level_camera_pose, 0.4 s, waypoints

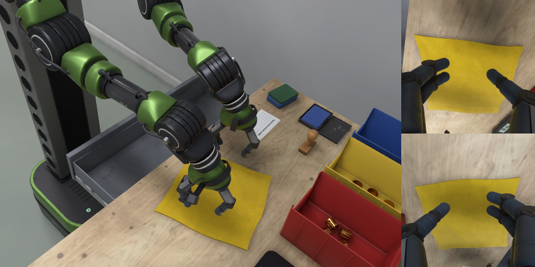R 76 710 461, 0 100 0, -92 0 38, 55, tips 0 -36 145, 12 35 147, -12 35 147. L 150 711 640, 0 100 0, 93 0 -38, 55, tips 0 37 145, 12 -36 147, -12 -35 147. Camera 1706, 7 72 69, 100 -10 0
R519678365500600500408500538055t500500500i500500500m500500500 L538678410500600500593500462055t500500500i500500500m500500500

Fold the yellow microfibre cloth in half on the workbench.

R520692366500600500408500538055 L538692410500600501593500462055t500501500m500500501
